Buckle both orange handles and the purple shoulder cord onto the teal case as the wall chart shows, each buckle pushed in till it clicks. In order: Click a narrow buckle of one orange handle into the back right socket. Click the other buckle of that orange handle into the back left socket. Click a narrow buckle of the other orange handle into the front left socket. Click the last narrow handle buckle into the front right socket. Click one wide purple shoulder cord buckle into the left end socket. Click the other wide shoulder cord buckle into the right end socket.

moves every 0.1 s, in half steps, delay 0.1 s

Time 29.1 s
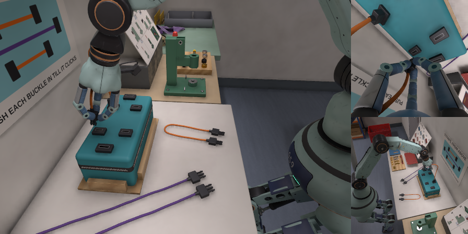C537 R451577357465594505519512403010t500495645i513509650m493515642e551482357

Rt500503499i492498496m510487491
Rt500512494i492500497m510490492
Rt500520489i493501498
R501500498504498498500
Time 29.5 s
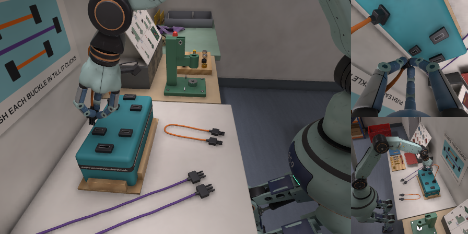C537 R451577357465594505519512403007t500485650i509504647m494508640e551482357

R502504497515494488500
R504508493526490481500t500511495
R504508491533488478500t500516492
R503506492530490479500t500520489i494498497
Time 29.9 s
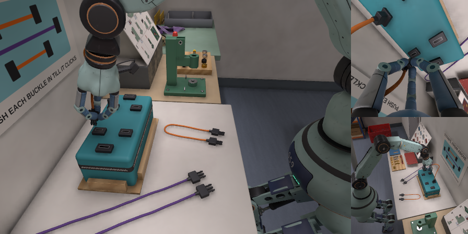C537 R451578357472595513525520405007t500488648i509506648m495511641e549484355

R500502496518494487500t500524486m507487493
R501500498t500526484
Rt500526483i494497497
hold
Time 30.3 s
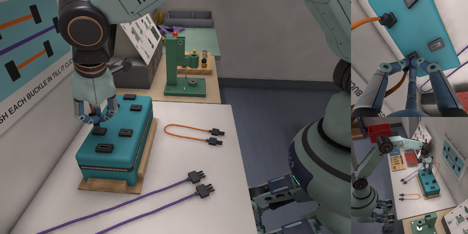C537 R452579356480595525532531410007t500491647i509507648m495513641e545488352

hold
hold
hold
hold
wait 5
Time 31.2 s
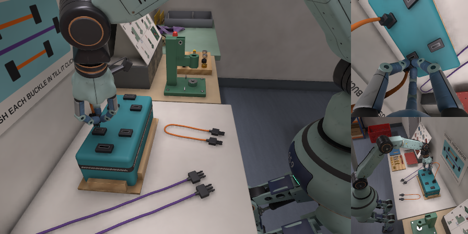C537 R452579356480595525532531410007t500493646i509508648m495514641e545488352

hold
hold
hold
hold
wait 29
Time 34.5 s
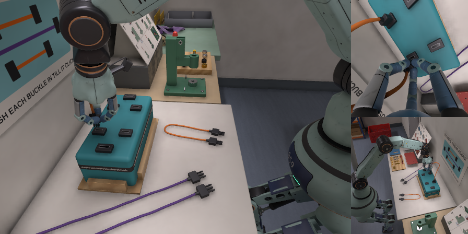C537 R452579356480595525532531410007t500493646i509509648m494514641e545488352

hold
hold
hold
hold
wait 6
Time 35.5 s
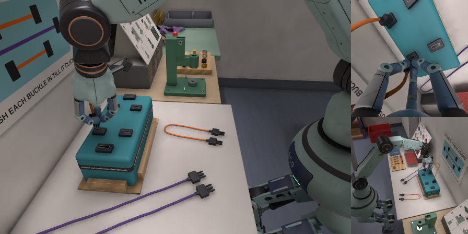C537 R452579356480595525532531410007t500494646i509509648m494515641e545488352

hold
hold
hold
hold
hold
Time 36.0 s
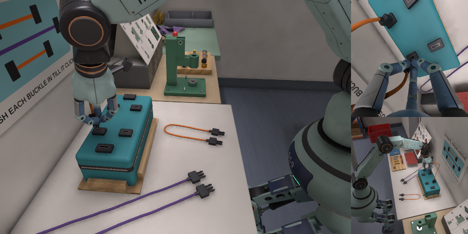C537 R452579356480595525532531410007t500494645i509509648m494515642e545488352

hold
hold
hold
hold
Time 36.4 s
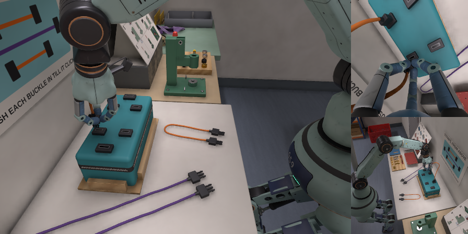C537 R452579356480595525532531410007t500495645i508509648m494515642e545488352

hold
hold
hold
hold
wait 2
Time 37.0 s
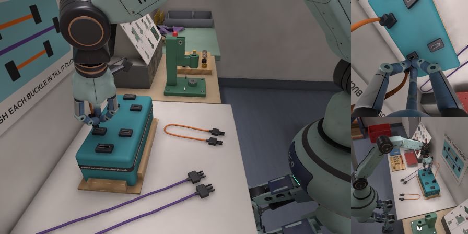C537 R452579356480595525532531410007t500495645i508508648m493516642e545488352

hold
hold
hold
hold
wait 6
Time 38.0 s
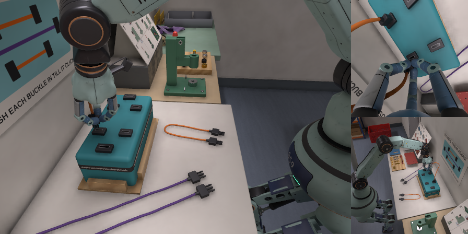C537 R452579356480595525532531410007t500495645i508508648m493516642e545488352

hold
hold
Rt500497501
Rt500496502
Rt500495502
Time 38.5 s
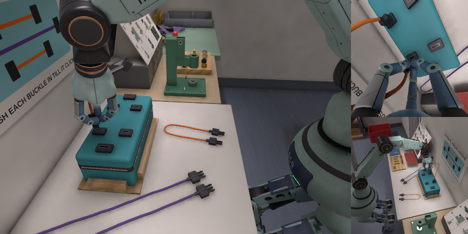C537 R452579356480595525532531410007t500492646i508507647m493513642e545488352

Rt500503499i494499497m510487491
Rt500512495i495500498
Rt500520491m509491493
Rt500524488i508504500m507490493
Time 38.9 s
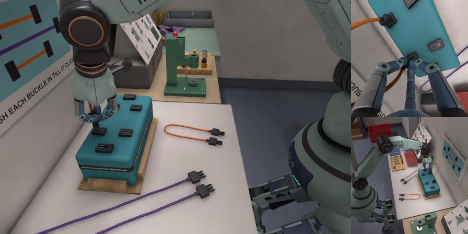C537 R452579356480595525532531410005t500486649i505505646m494508641e545488352

Rt500525486
Rt500526484i510501500
Rt500526482i507502500
Rt500525482i501500500m506483493
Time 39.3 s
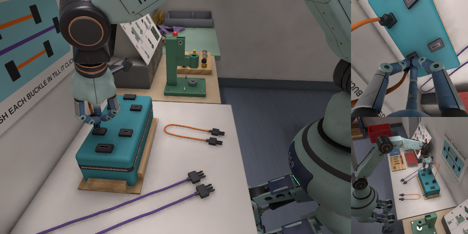C537 R452579356480595525532531410009t500494646i514508646m496515641e545488352

Rt500523483i498500500
hold
hold
hold
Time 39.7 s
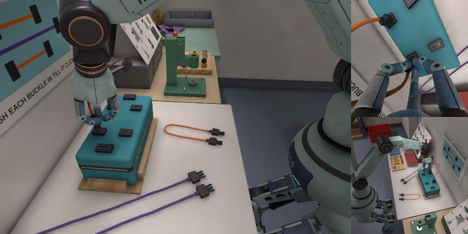C537 R452579356480595525532531410009t500497644i513508646m497518641e545488352

hold
hold
hold
hold
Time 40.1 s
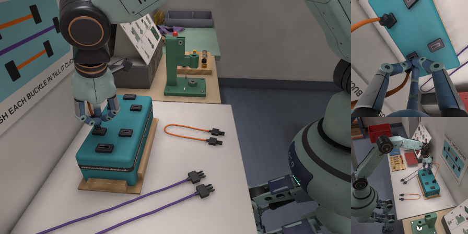C537 R452579356480595525532531410009t500497644i513508646m497518641e545488352

hold
hold
hold
hold
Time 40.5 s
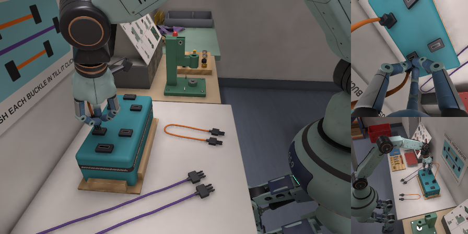C537 R452579356480595525532531410009t500497644i513508646m496518641e545488352

hold
hold
hold
hold
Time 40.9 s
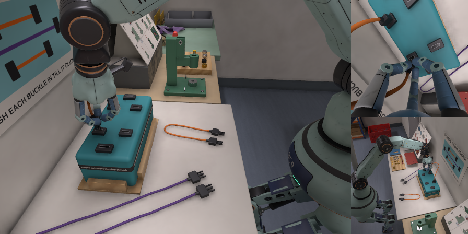C537 R452579356480595525532531410009t500497644i513508646m496519641e545488352

hold
hold
hold
hold
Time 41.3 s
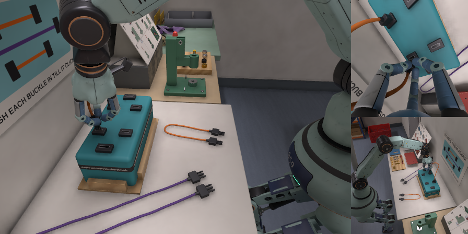C537 R452579356480595525532531410009t500498643i513508646m495519642e545488352

hold
hold
hold
hold
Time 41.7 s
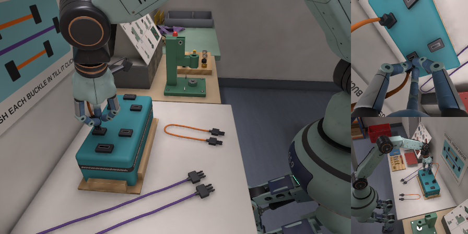C537 R452579356480595525532531410009t500498643i513508646m495519642e545488352

hold
hold
hold
hold
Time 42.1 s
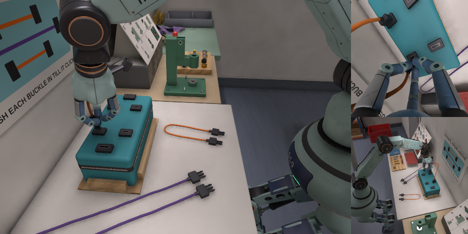C537 R452579356480595525532531410009t500498643i513508646m495519642e545488352

hold
hold
hold
hold
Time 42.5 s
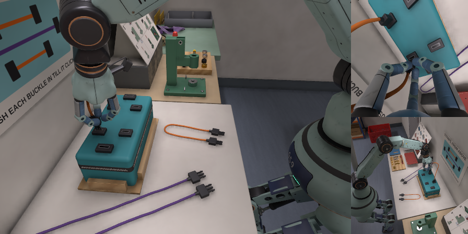C537 R452579356480595525532531410009t500499643i513508646m494520642e545488352

hold
hold
hold
hold
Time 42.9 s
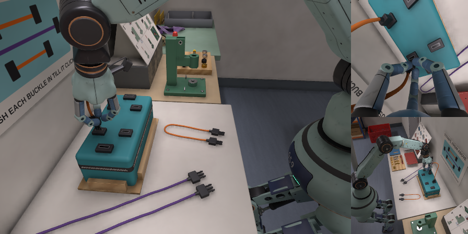C537 R452579356480595525532531410009t500499643i513508646m494520642e545488352

hold
hold
hold
hold
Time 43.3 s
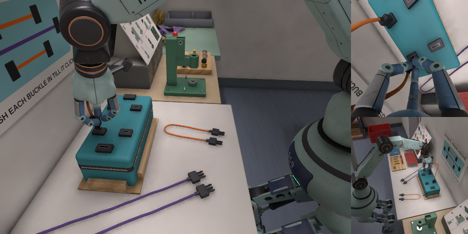C537 R452579356480595525532531410009t500499643i513508646m494520642e545488352

hold
hold
hold
hold
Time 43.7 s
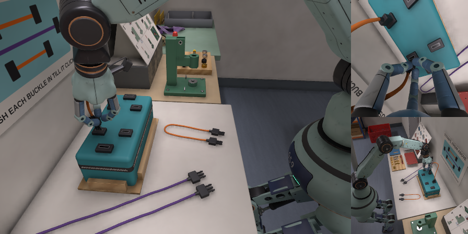C537 R452579356480595525532531410009t500499643i513508646m493520643e545488352

hold
hold
hold
hold
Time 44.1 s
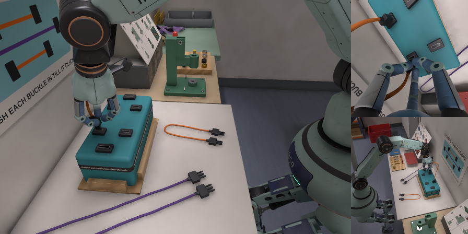C537 R452579356480595525532531410009t500500642i513508646m493520643e545488352

hold
hold
hold
hold
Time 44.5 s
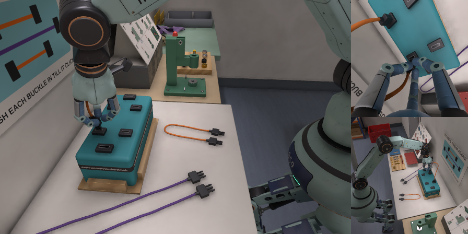C537 R452579356480595525532531410009t500500642i513508646m493520643e545488352

hold
hold
hold
hold
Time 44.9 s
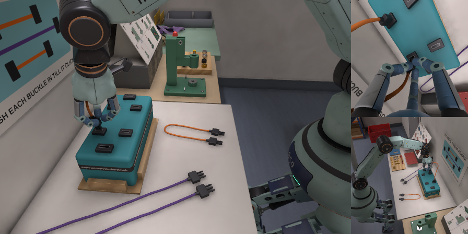C537 R452579356480595525532531410009t500500642i513508646m492520643e545488352

hold
hold
hold
hold
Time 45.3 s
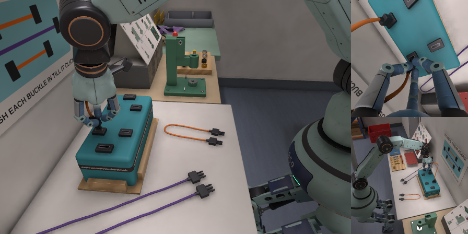C537 R452579356480595525532531410009t500500642i513508646m492520643e545488352

hold
hold
hold
hold
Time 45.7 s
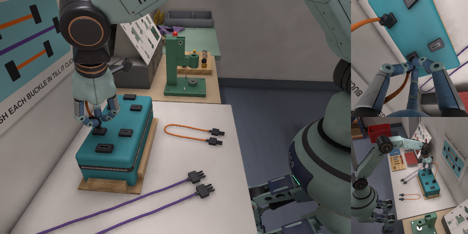C537 R452579356480595525532531410010t500501642i513508646m491520644e545488352

hold
hold
hold
hold
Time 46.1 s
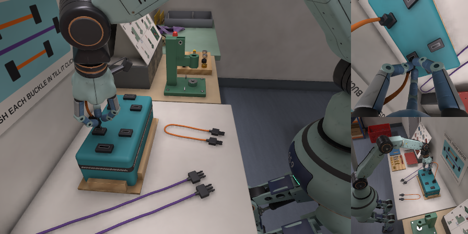C537 R452579356480595525532531410010t500501641i513508646m490520644e545488352

R501502506491496503500
R502504511481492504500
R502502515476490504500
R500502514475490505500
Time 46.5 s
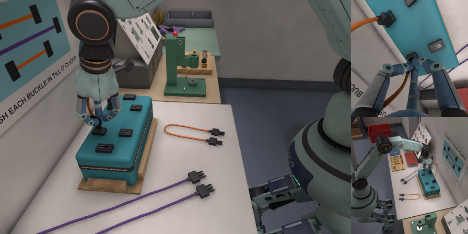C537 R452579357477596516535523409010t500501641i513508646m490520644e546486354

R499502513477490507500
R501500513478490505500
R500504507486494503500
R499510502
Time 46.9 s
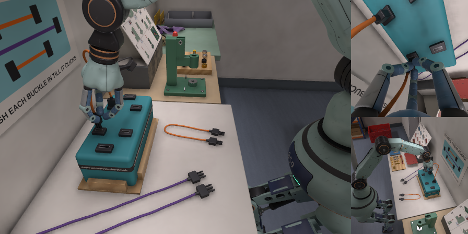C537 R452579360473596498541509409010t500501641i513508646m489520645e548484359

R498512499
R500510500
R501508503
hold
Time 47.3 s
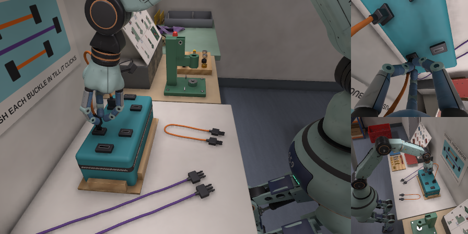C537 R452581360473596497541509409012t500503640i513508646m488520645e548485360

hold
R499504502498492499500
R499500502494482498500
R498500503492476497500
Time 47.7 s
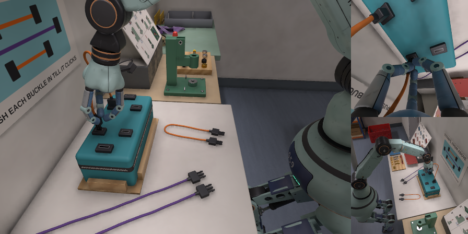C537 R452581360473596494545507411012t500503640i513508646m488520645e548485360

R498498503492476497500
R498498503494484498500
hold
hold
